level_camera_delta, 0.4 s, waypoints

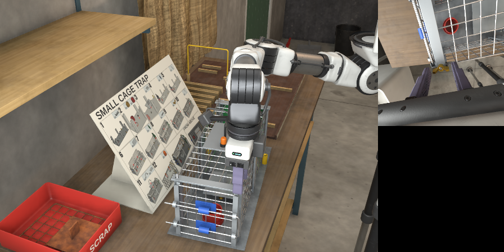R 98 551 696, 0 100 0, 30 0 95, 43. Base. Camera 732, -1 51 86, 100 2 0

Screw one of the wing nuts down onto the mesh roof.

R500500500500500500457 B500500500
